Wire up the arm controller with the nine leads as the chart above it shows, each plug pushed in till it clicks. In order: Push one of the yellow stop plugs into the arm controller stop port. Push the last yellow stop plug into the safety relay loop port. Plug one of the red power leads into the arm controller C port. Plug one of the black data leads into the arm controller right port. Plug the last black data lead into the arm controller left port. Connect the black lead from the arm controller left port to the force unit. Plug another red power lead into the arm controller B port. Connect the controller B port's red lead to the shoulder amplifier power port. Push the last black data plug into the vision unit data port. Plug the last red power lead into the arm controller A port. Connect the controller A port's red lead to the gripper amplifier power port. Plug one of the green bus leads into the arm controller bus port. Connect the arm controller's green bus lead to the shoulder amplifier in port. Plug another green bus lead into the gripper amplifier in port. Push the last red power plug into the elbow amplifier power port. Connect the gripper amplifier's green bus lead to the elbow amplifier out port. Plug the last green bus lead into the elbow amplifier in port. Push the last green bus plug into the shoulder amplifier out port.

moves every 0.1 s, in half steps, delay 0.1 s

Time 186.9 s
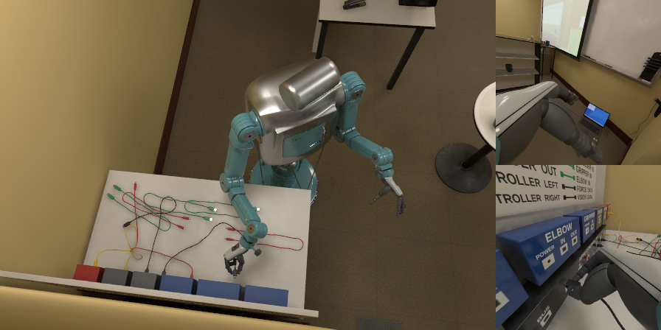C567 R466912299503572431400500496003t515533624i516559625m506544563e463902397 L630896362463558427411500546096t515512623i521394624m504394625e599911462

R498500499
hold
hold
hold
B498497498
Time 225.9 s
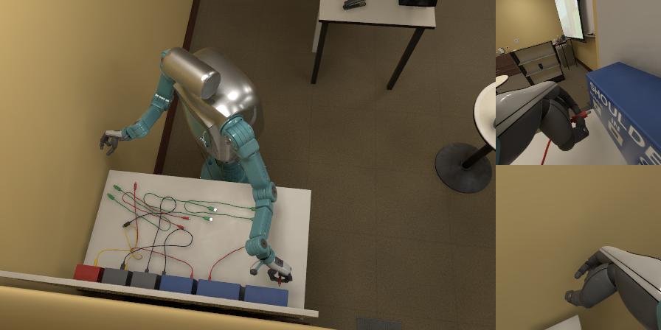C567 R314897438445558440426500567017t515524625i515570625m507543574e374906511 L515906288495588453401501513000t518464607i519444609m506454562e501894380

L500500500500498500500t501491494i502511493
L499500496500494500500t501491495i502510494
L499498491499490502500
L498498487500492500500m500500501
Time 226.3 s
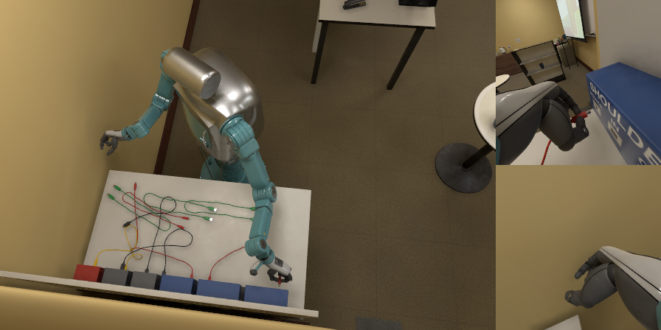C567 R314897438445558440426500567017t515524625i515570625m507543574e374906511 L515906287496588453400500509000t518464606i518444609m506454561e500894378

L499498485500496500500
L498498487
L498500493
L499500496
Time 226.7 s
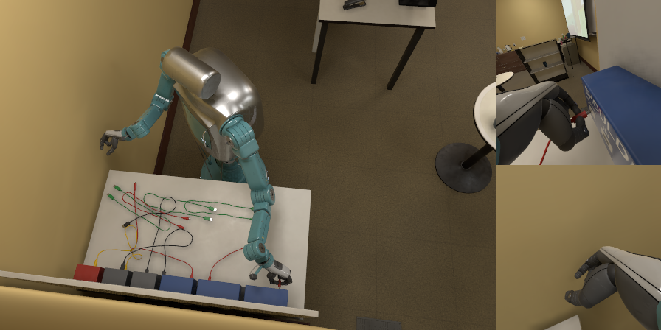C567 R314897438445558440426500567017t515524625i515570625m507543574e374906511 L514906285497588453400500506000t518464606i518444609m506454562e499892376

L499500496
L499498496
L500498494t502489494i503511493
Lt502487492i503513491
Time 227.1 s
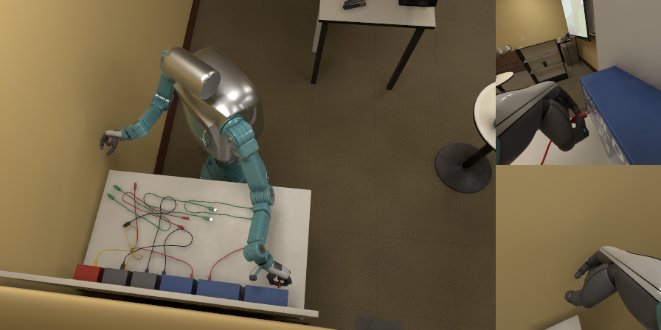C567 R314897438445558440426500567017t515524625i515570625m507543574e374906511 L514905284497588453400500506000t518464606i519444609m506454562e499892375

Lt502485491i501515489
Lt503483490i498517488
Lt504487493i501514491
Lt504490495i501511493m500500499
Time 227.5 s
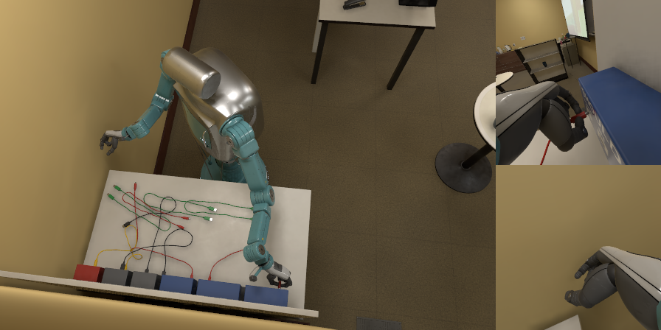C567 R314897438445558440426500567017t515524625i515570625m507543574e374906511 L514905283497588453400500507000t516464606i519444609m506454562e499892375

Lt503491495i502510494
Lm500501500
L501498498t504487493i503513492
L499496496t503489494i502511493
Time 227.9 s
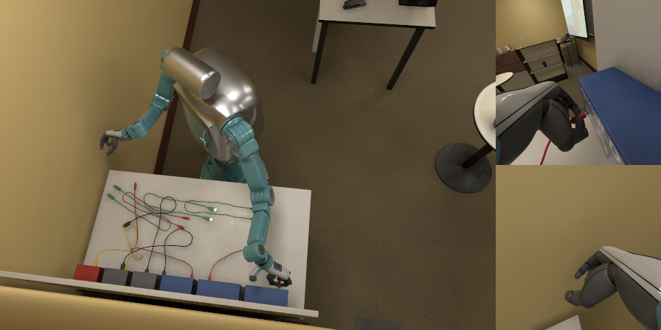C567 R314897438445558440426500567017t515524625i515570625m507543574e374906511 L514905283497588453400500507000t517464606i518444609m506455562e499892375

L499494491
L498494487t504487493i503513492
L497496484t504485492i503514491
L495496484t505483491i504516489
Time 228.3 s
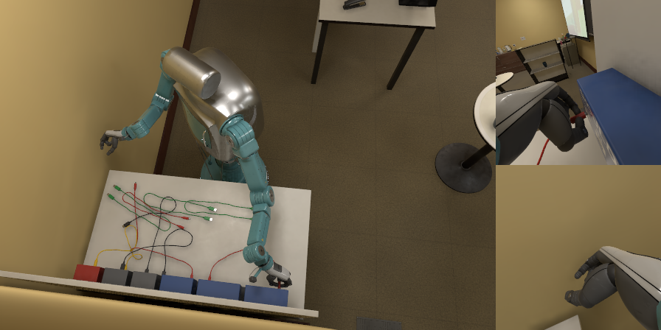C567 R314897438445558439426500567017t515524625i515570625m507543574e374906511 L514905282497588453400500506000t516464606i518444609m506455562e498891374

L494496481t505482489i504518487
L494496481t505481488i505519486
L492496485
L491496484
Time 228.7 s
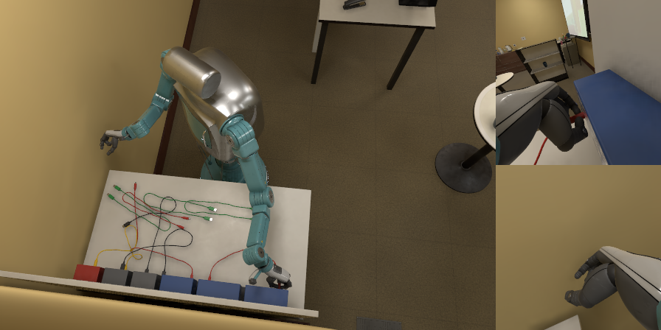C567 R314897438445558439426500567017t515524625i515570625m507543574e374906511 L514905281497589454400500506000t516464606i518443609m506455562e498890373

L495496490t504481488
L501500496
L502500501
L501500504
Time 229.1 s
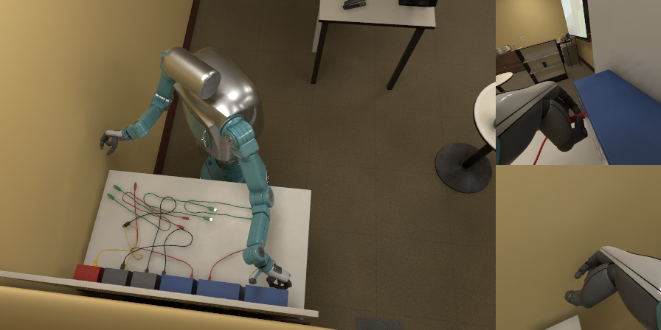C567 R314897438445558440426500567017t515524625i515570625m507543574e374906511 L514905281497588453400500507000t516464606i518443609m506455562e498890373

L501500504
hold
L499500504t503483490i504518488
Lt503481488i504519486
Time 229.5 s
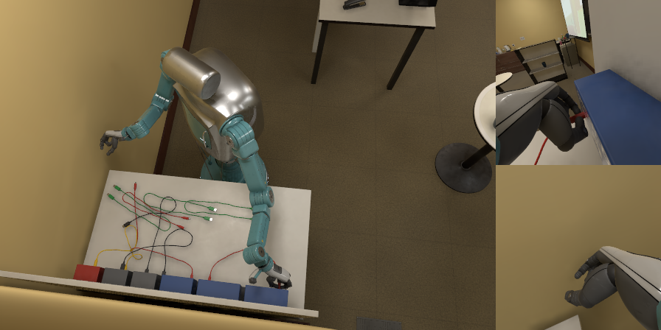C567 R314897438445558440426500567017t515524625i515570625m507543574e374906511 L514905281497588453400500507000t517464606i518444609m506455562e498891374

Lt503483489i504518487
R512488496497494503500 Lt501492496i502509495
R527470488491486508500 L499500502t499500500i499500500
R546450477485476512500 L500500500t499501500i499499500
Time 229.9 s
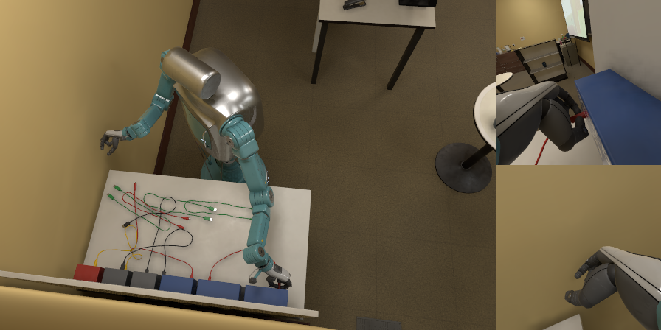C567 R317894436447555435423500564017t515524625i515570625m507543574e375906512 L514905282497588453400500507000t517464606i519443609m506455562e498891374

R555436468480468515500 Lt500502500i499498500
R559432461476464515500e494500517 Lt500503500i500498500
R560430455472462514500e489496515 Lt500505501i499496499
R555430449470460513500 L503494516t500508500i499490498m500501505
